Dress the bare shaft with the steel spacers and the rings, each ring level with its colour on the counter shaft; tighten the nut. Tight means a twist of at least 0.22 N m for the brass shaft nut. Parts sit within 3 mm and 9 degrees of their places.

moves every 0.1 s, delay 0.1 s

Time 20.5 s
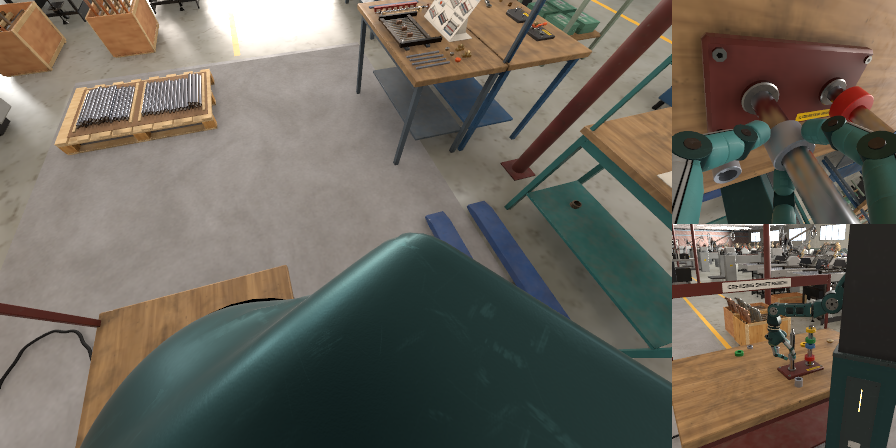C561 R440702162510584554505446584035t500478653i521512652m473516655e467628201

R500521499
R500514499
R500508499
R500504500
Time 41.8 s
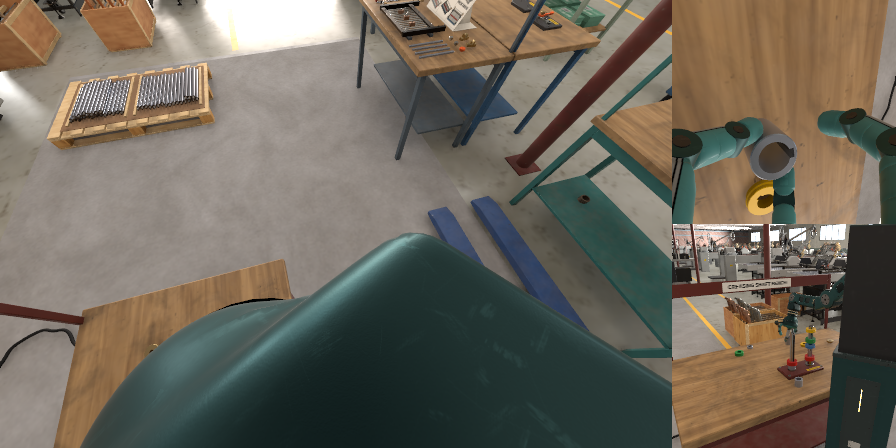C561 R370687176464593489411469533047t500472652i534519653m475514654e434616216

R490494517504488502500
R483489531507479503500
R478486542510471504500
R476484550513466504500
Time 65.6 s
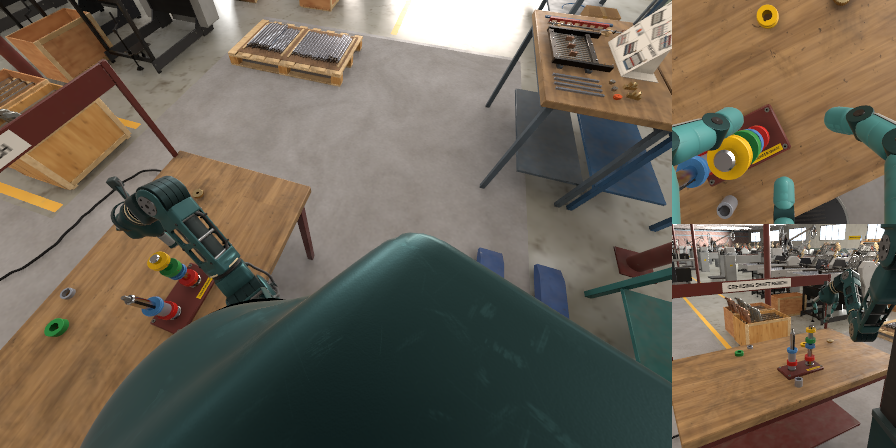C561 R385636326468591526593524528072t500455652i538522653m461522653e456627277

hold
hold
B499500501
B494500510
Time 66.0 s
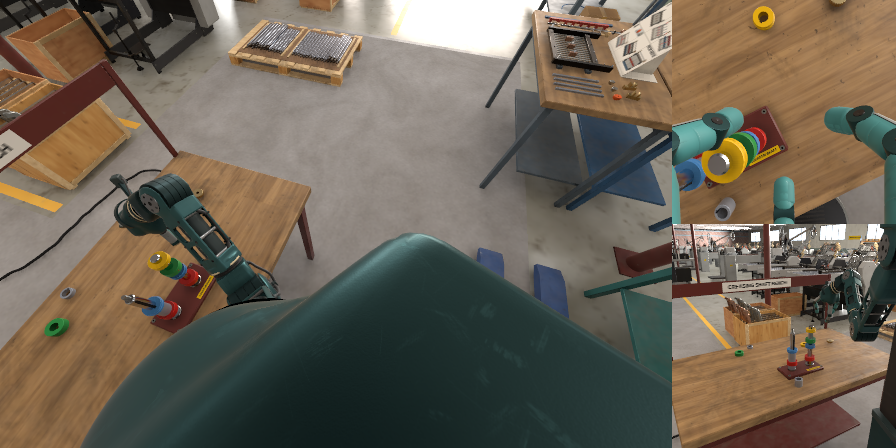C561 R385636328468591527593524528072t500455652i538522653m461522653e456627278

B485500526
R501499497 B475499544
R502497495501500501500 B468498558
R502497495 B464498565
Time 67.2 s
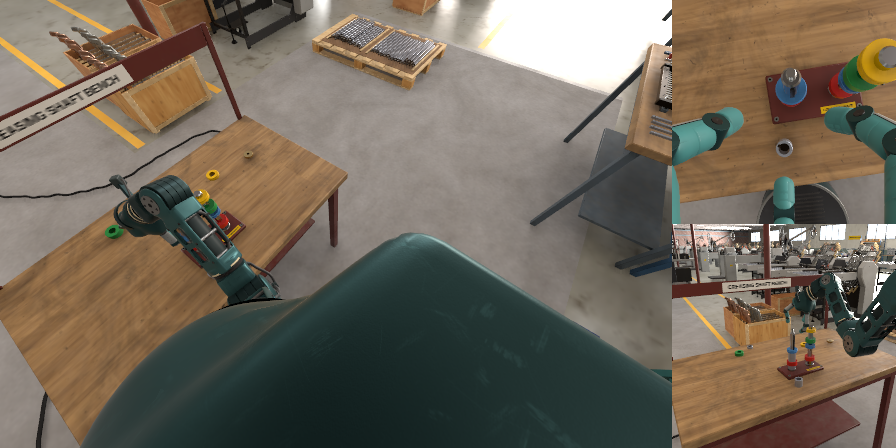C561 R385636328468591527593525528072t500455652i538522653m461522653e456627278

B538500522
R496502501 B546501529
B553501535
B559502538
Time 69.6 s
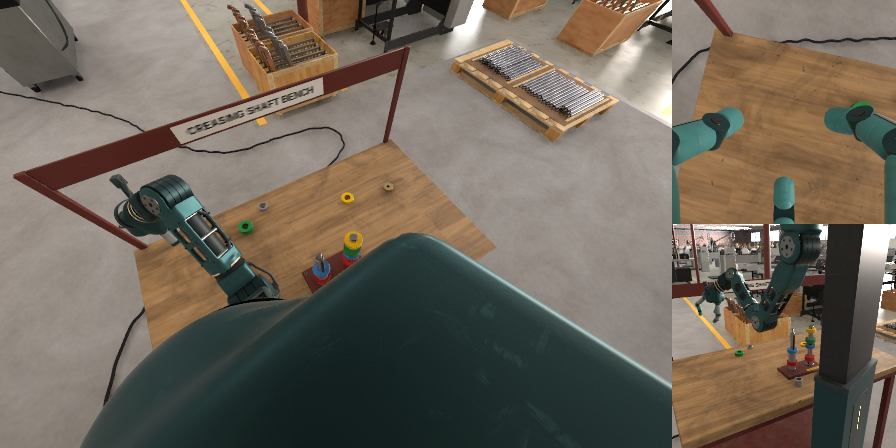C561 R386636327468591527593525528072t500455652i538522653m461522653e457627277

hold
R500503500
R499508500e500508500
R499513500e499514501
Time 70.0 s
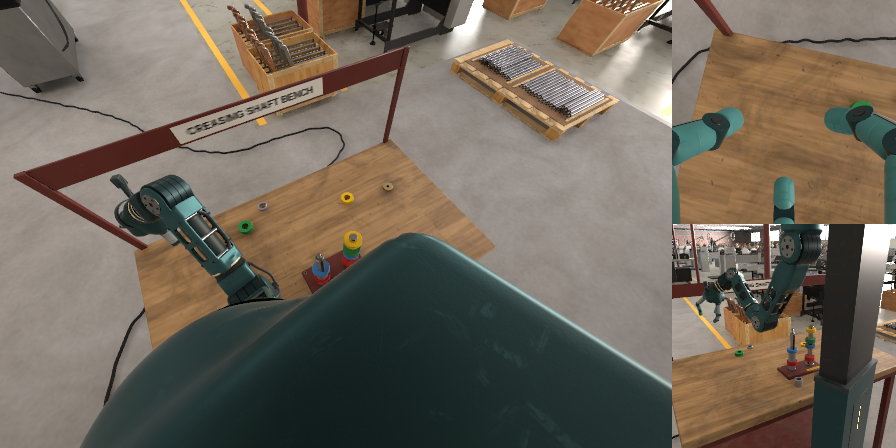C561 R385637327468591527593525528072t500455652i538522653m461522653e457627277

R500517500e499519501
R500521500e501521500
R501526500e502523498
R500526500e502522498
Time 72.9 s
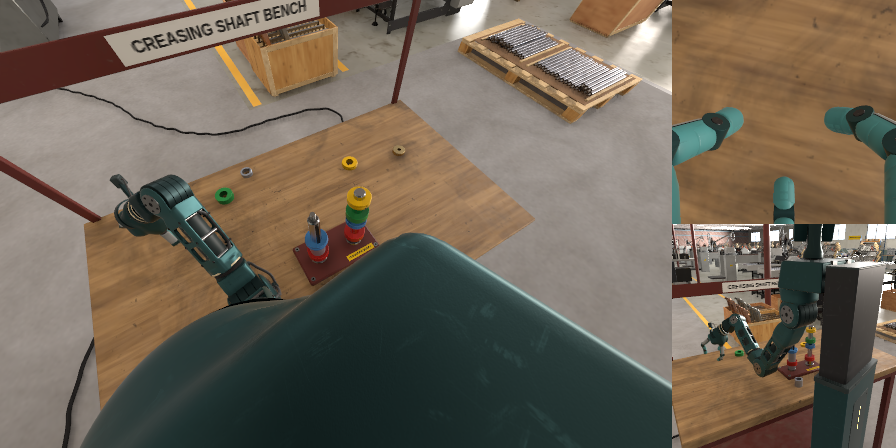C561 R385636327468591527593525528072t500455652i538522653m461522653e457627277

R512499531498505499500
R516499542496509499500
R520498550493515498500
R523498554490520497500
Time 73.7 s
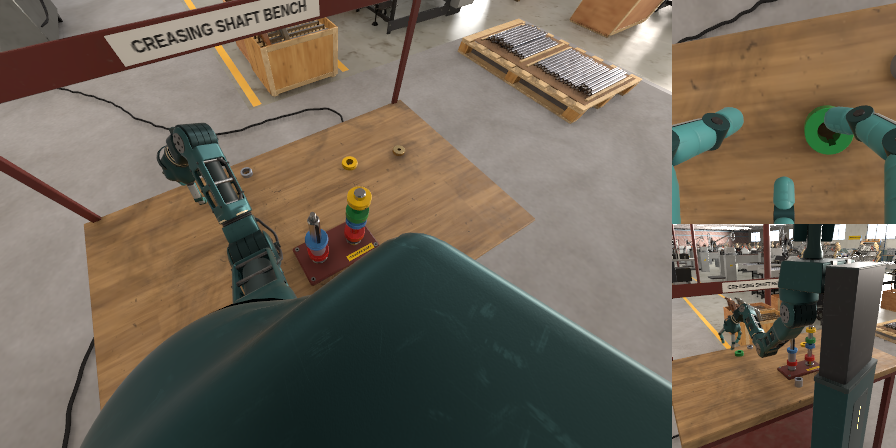C561 R401636363484598515597518482072t500455652i538522653m461522653e457612299

R539514543491521495500
R538516540494519495500
R534517533496516496500
R527515525498514496500
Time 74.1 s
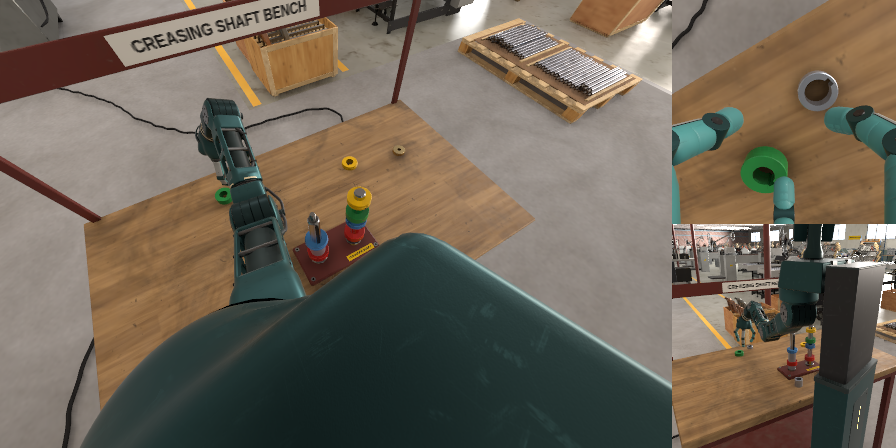C561 R418642381495600503587506451072t500455652i538522653m461522653e461598311

R518512516499511497500
R510508509500508498500
hold
hold
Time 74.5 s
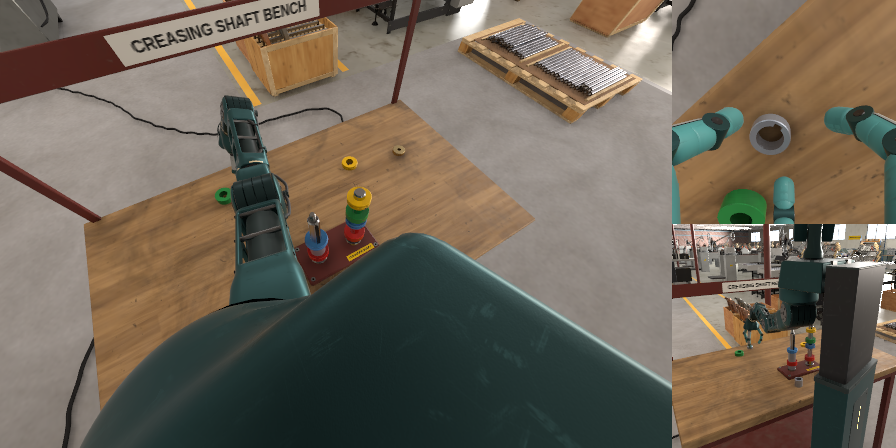C561 R427647389499600500578500437072t500455652i538522653m461522653e463591316

hold
hold
R499505500499501499500i499499500m501499500
R499510499499502499500t500506499i491495498m509495498
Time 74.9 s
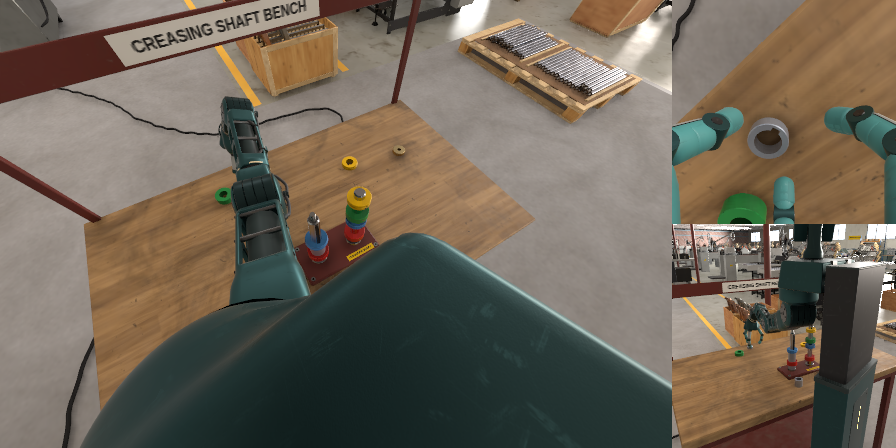C561 R427647389500600500577501436072t500455652i538522653m461522653e463591315

R499511499500502500500t500502500i498499500m502499500
R500511499t500505500i494496499m506496499
R499506500t500500501i502501501m498501501
hold
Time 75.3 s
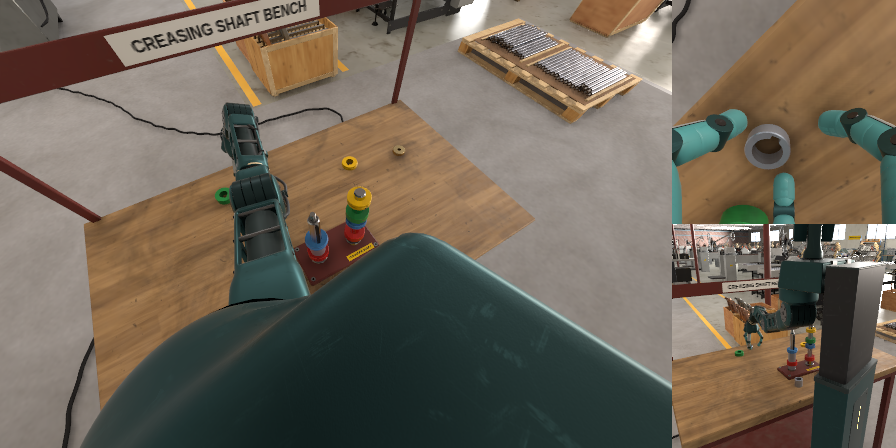C561 R427652389500600499576499435062t500459652i534519652m466520652e462591316

Rt500499500
hold
Rt500511500m509495500
Rt500512500m508495500
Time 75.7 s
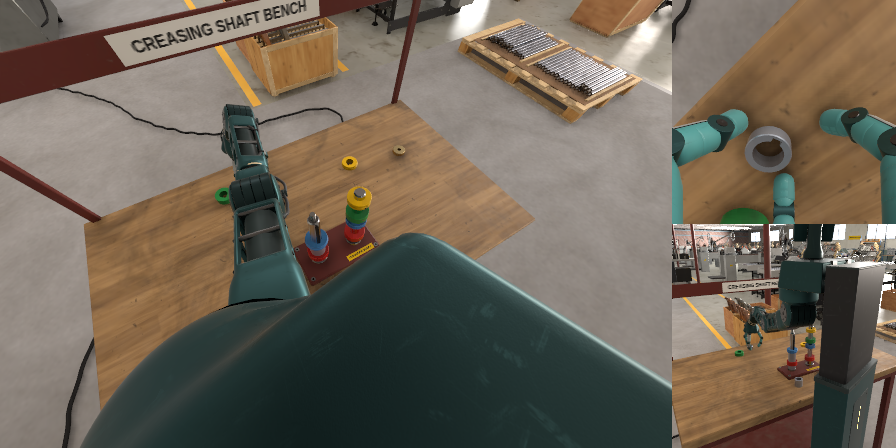C561 R426652389500600500576500435061t500462653i535520653m466519653e462591316

Rt500512500m508495500
Rt500507500m507496500
Rt500505500m506496500
Rt500506499m509495498
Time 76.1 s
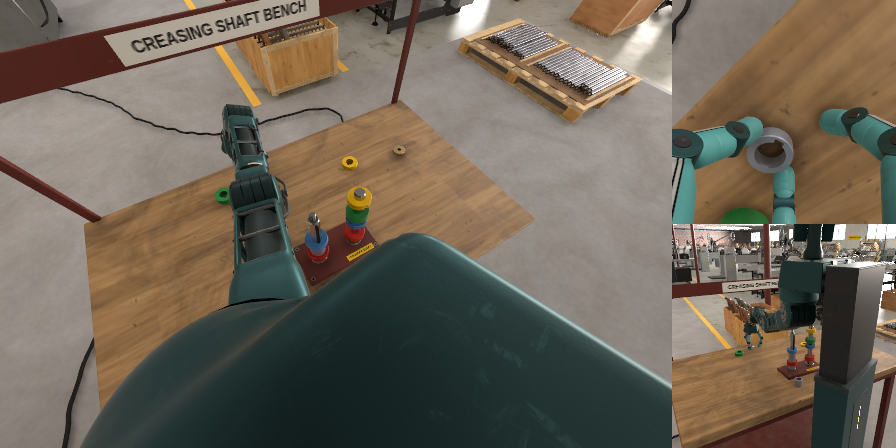C561 R426652389500600500576500435049t500472653i535520653m473515654e462591316

Rt500508498m511494497
Rt500510497m512493496
Rt500511496m513493495
Rt500512495
Rt500513494
hold
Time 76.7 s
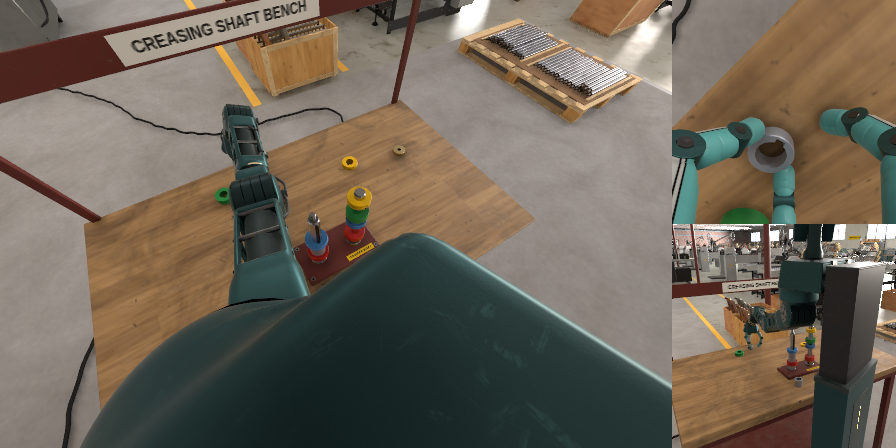C561 R426652389500600500576500435048t500474653i535520653m474515654e462591316

hold
R499493500
R497487499502497500500
R489486497506487502500
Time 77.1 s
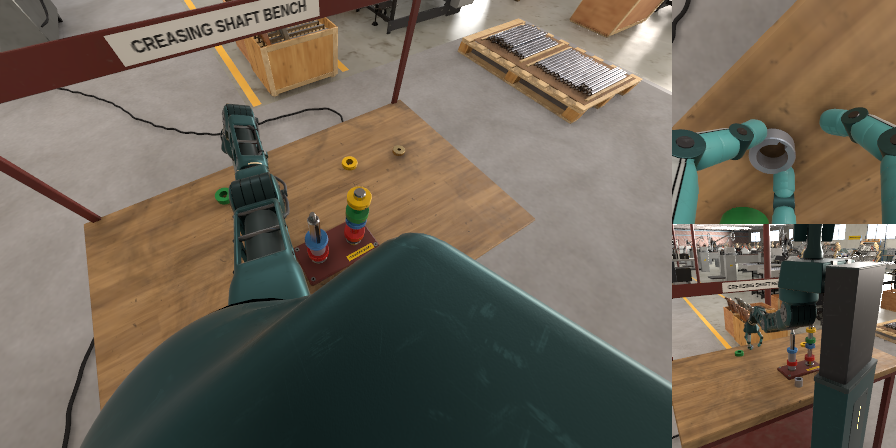C561 R426651389500600499576499435048t500476652i535520653m473516654e462591316

R482489494509477503500
R478491493510471502500
R478493493511470501500
R482495494509476501500
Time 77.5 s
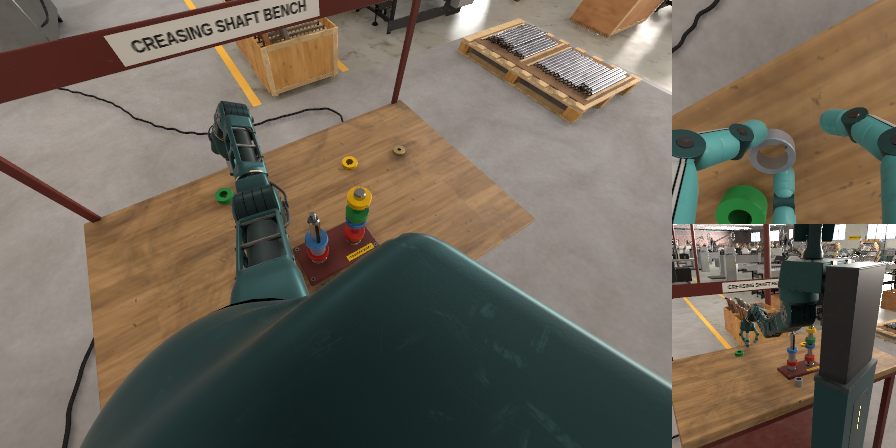C561 R419646387496599511591508460048t500476652i535520653m472516654e462596313

R489497496505484501500
R495498498502492500500
hold
hold
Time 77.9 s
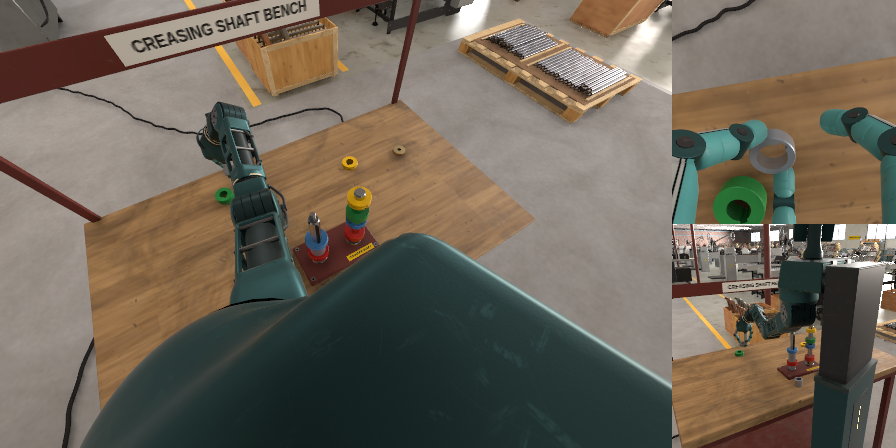C561 R414645386491598519598511486048t500476652i535520653m472516654e461598312

hold
R497499499502495500500
R492498497504488500500
R487497493507480498500
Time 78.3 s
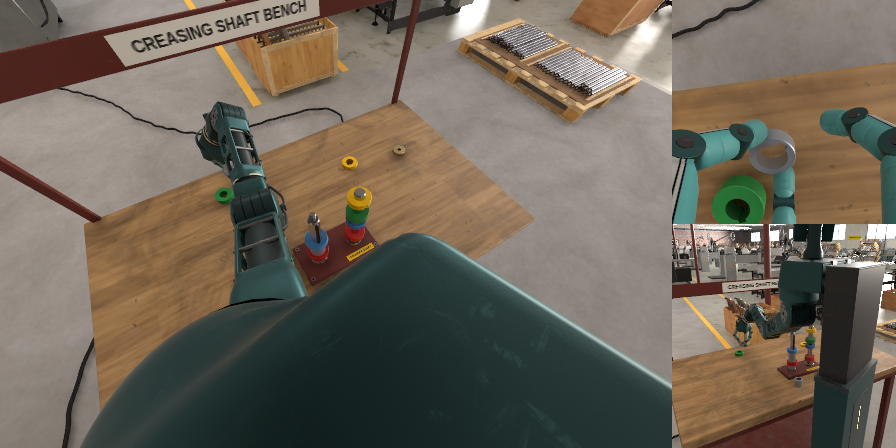C561 R413644385490597520599512492048t500476652i535520653m472516654e461598311

R483496491510473497500
R481497490511468495500
R480497489512465494500
R479497488513464493500
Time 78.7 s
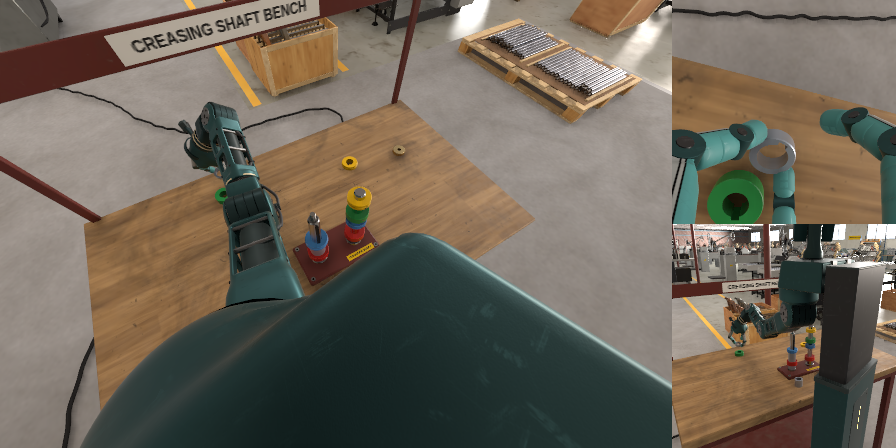C561 R405643382485594529594504534048t500476652i535520653m472516654e458597311

R479497488513465492500
R480497487513465490500
R481497487512465489500
R481497486512465488500
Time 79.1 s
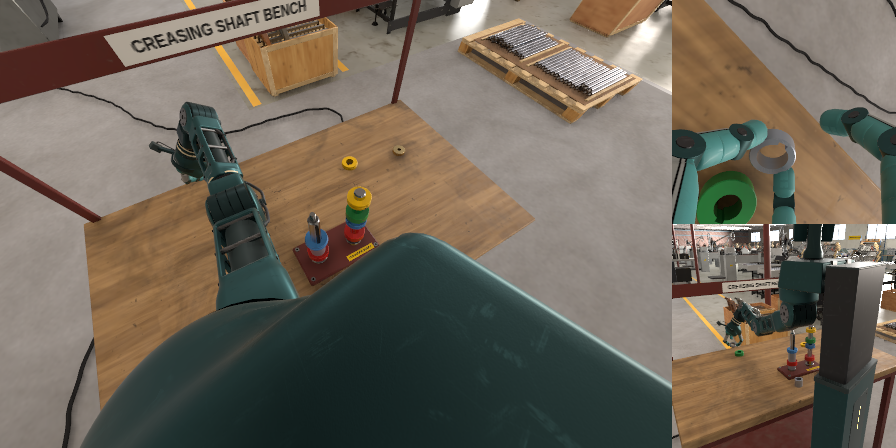C561 R396642377479590538563482576048t500476652i535520653m472516654e453593310

R482498486513466488500
R483499485513466487500
R483498485512466486500
R482498485512466485500
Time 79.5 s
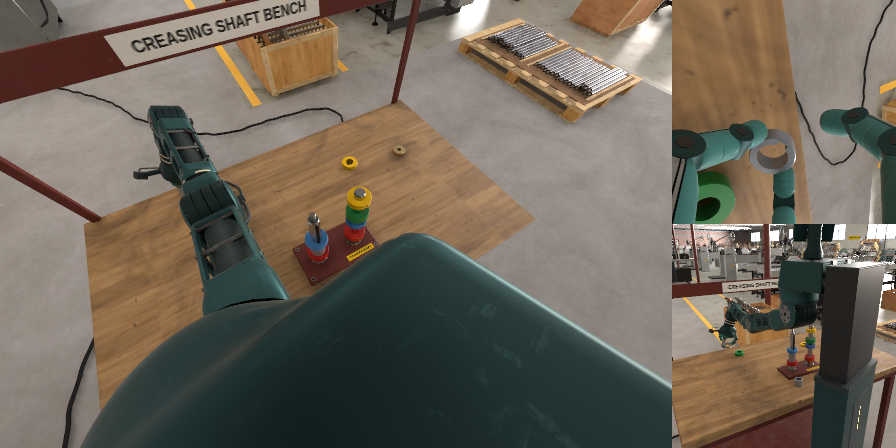C561 R389641371474586543513459590048t500476652i535520653m472516654e445588308

R483498484512466484500
R484498483512467484500
R484499482512467483500
R484499482511467483500
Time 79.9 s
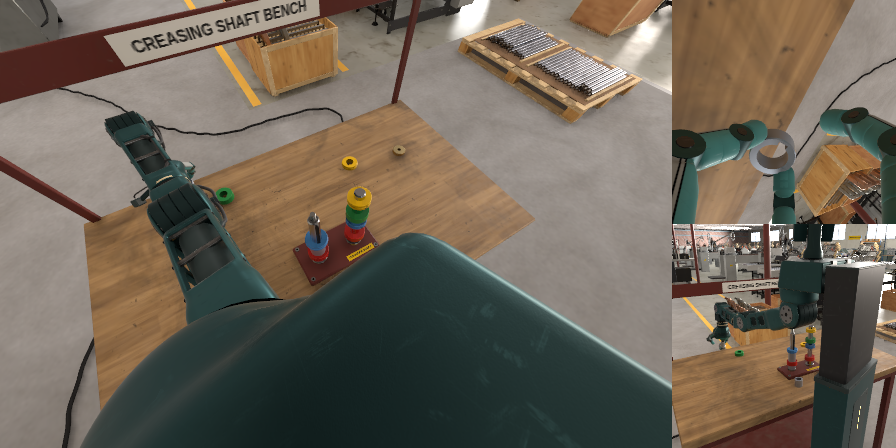C561 R382641364471585544459447574048t500476652i535520653m472516654e436584303

R484498482510467483500
R485498481510467482500
R485498480509467482500
R486499479508467482500
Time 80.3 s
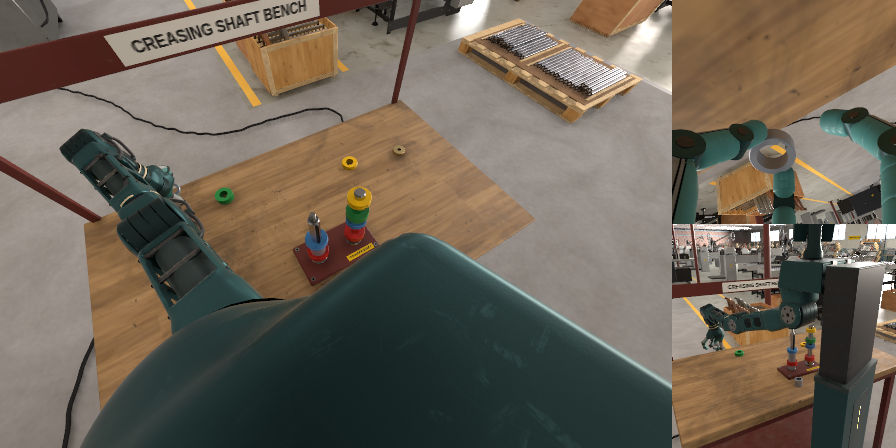C561 R375640356471586543418455534048t500476652i535520653m472516654e428584295

R486499478507466481500
R486498477506466481500
R485497476505466482500
R486498474503466482500
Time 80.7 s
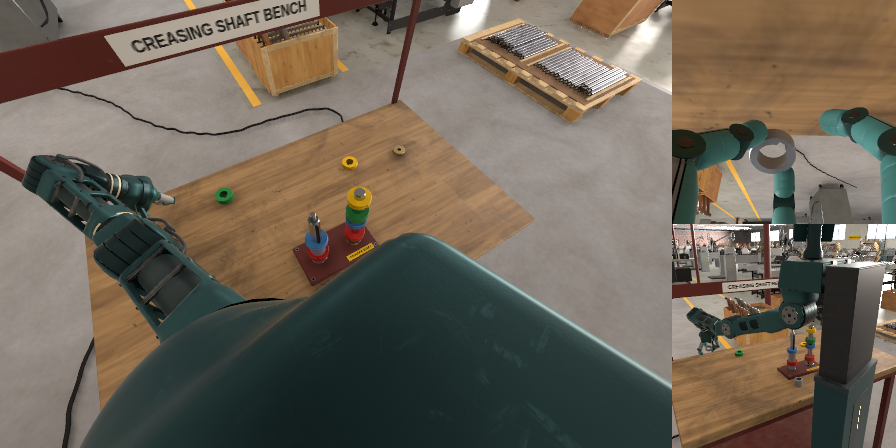C561 R369639346474589537404479484048t500476652i535520653m472516654e423586287

R486497473501466482500
R486497470498466482500
R486497467496466482500
R485496461493467483500
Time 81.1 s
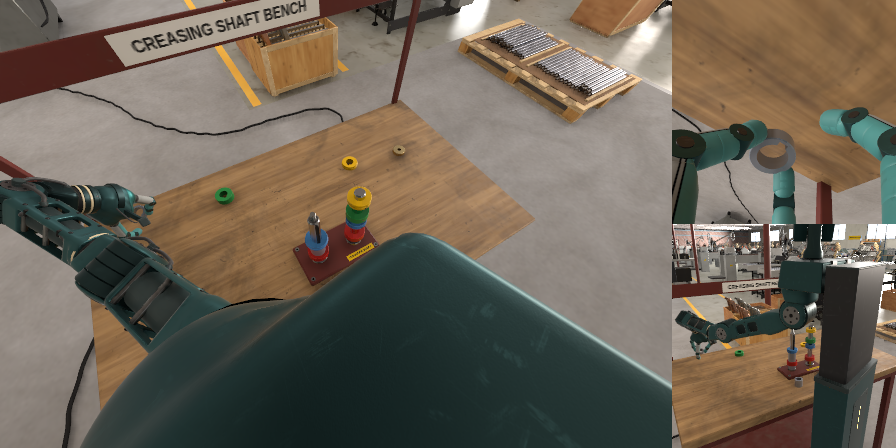C561 R363638334483595525422502438048t500476652i535520653m472516654e419587279

R485496456490468484500
R486497453489474487500
R488499454489481490500
R492500464492488495500
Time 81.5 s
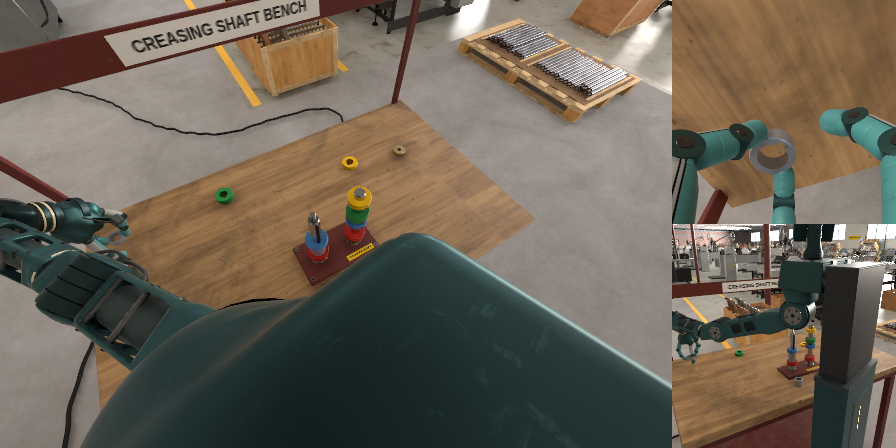C561 R358637314497600507456505410048t500476652i535520653m472516654e414583272

R496500476495494499500
R499501489498498500500
R499500497
hold
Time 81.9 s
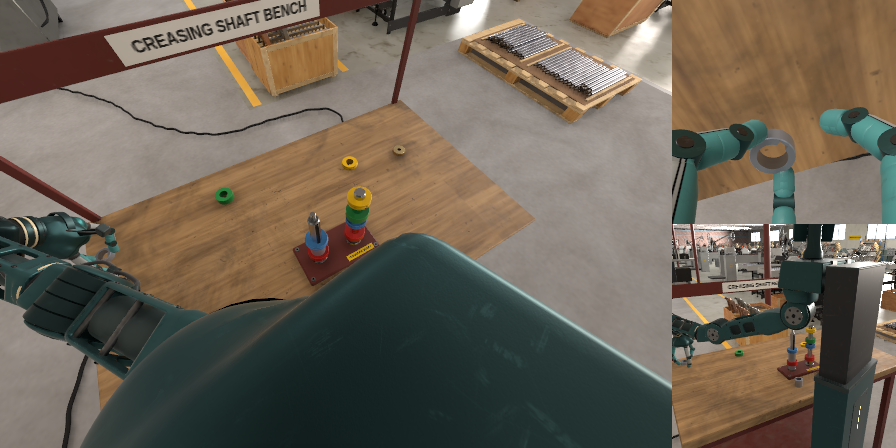C561 R356638305500600500464500407048t500476652i535520653m472516654e412584267

hold
hold
R500497500
R500492500e500492500
R500486500e500485500
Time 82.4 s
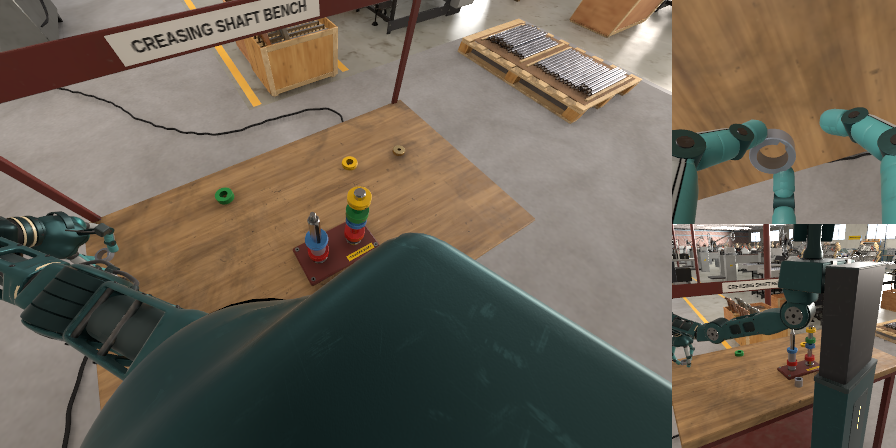C561 R356637305500600500464500407048t500476652i535520653m472516654e412583267

R501481500e500480501
R501478500e500478501
R500474500e500476501
R500470500e499475501
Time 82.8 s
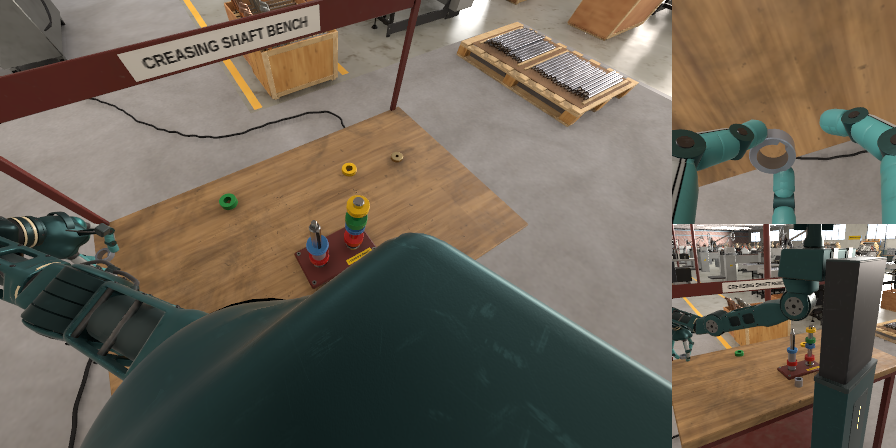C561 R356637305500600500464500407048t500476652i535520653m472516654e412585267

R500473500e500476500
R501476500e500477500
R501478500e500477500
R500478500e500477500
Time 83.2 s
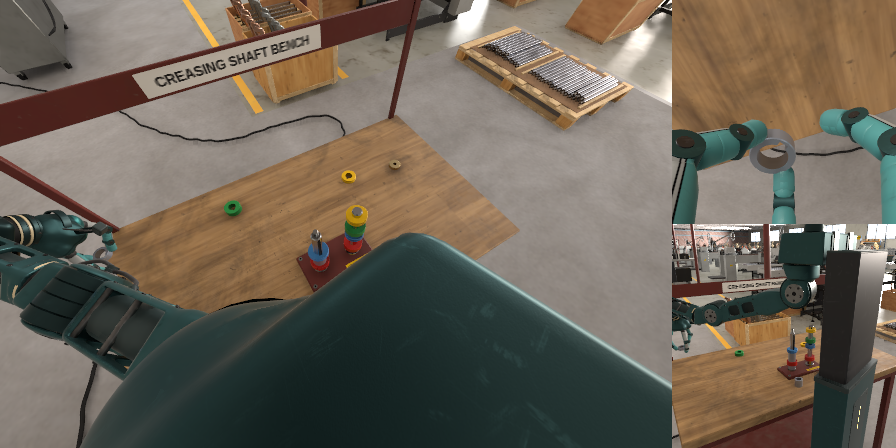C561 R356636305500600500464500407048t500476652i535520653m472516654e412584267

R500476500e500476500
R500476500e500477500
R500477500e500477500
R501479500e500478500
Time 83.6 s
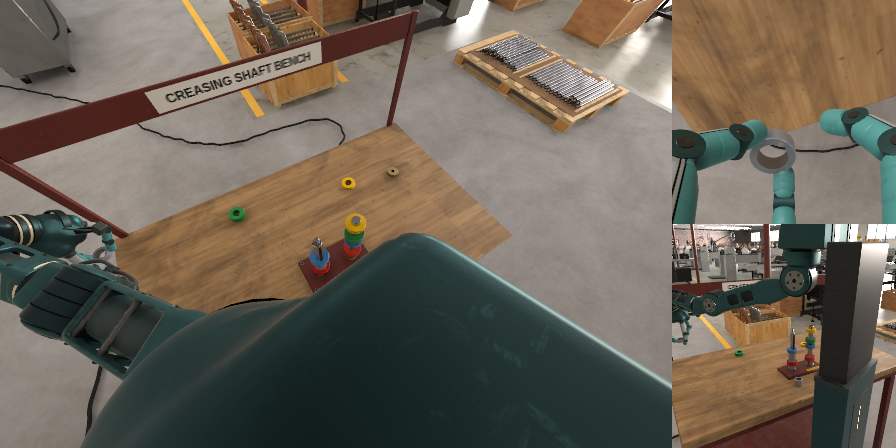C561 R356636305500600500464500407048t500476652i535520653m472516654e412584267

R500478500e500477500
R500477500e500477500
R500476500e500477500
R501477499e500477500
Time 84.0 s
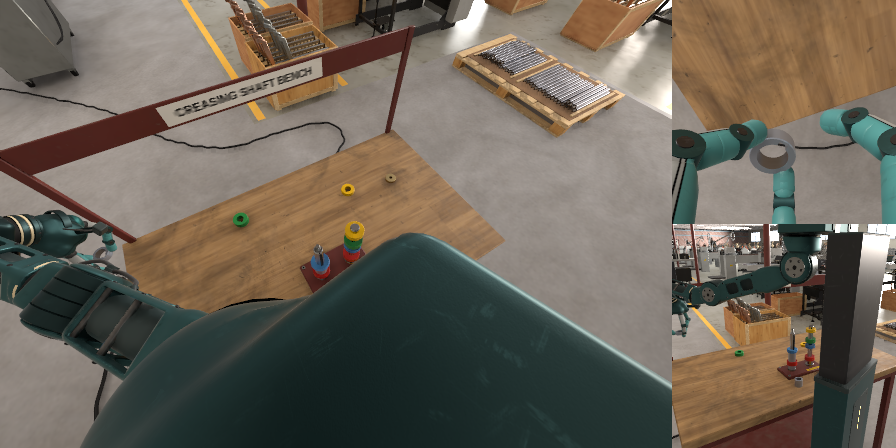C561 R356636305500600500464500407048t500476652i535520653m472516654e412583267

R501477500e500477500
R500479500e500477500
R500482500e500477500
R500488500e500483500
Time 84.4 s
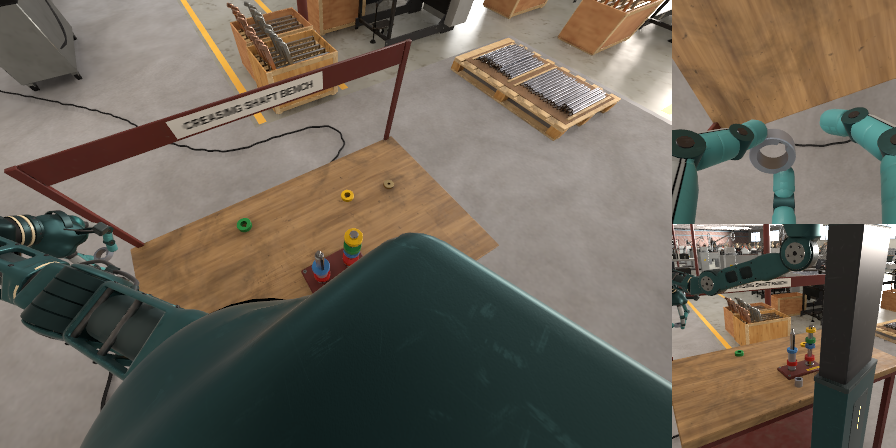C561 R356637305500600500464500407048t500476652i535520653m472516654e412584267

R500493500
hold
hold
hold
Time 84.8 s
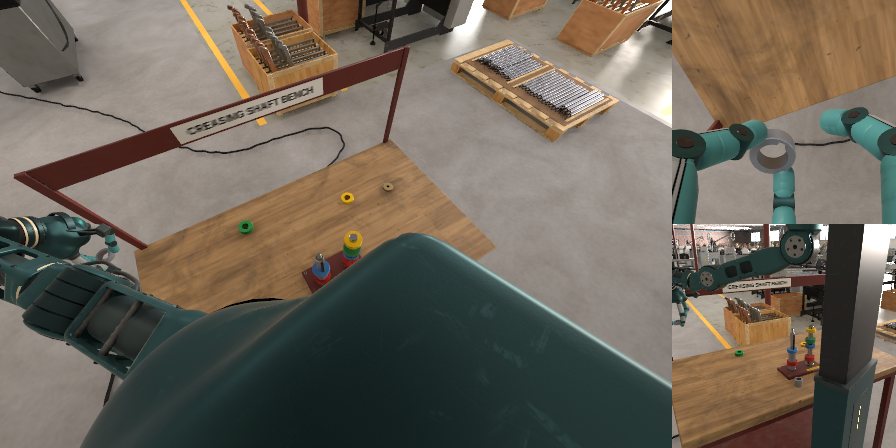C561 R356638305500600500464500407048t500476652i535520653m472516654e412583267

R500499500
hold
B498500497
B491500489
B481500477
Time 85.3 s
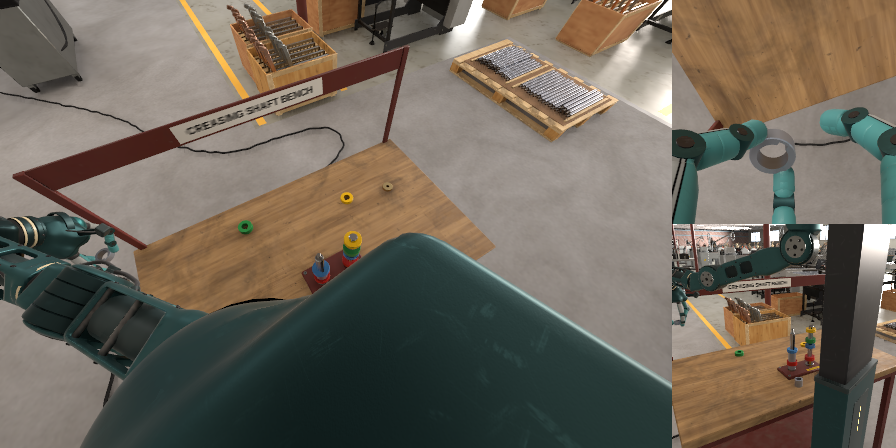C561 R356638305500600500464500407048t500476652i535520653m472516654e412583267

R503498500 B471501463
B461502451
B453503442
R503497499 B447503436
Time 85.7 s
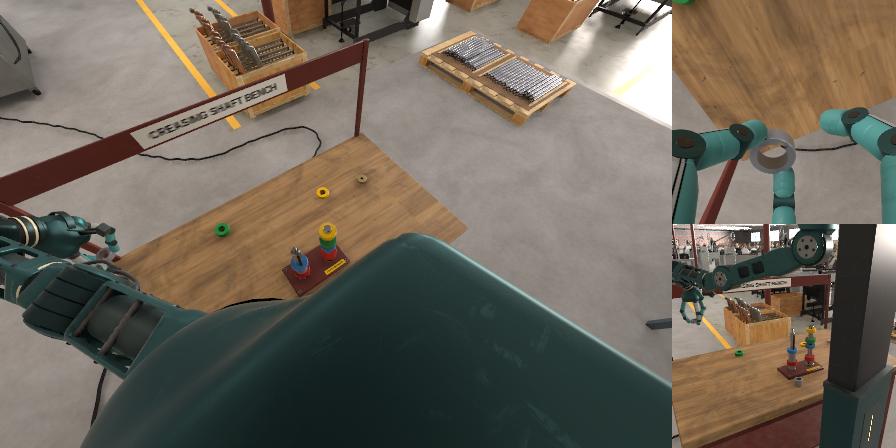C561 R356638305500600500464500407048t500476652i535520653m472516654e410583267

B442504429
R500499499 B438505425
B436505423
R501499499 B435505424
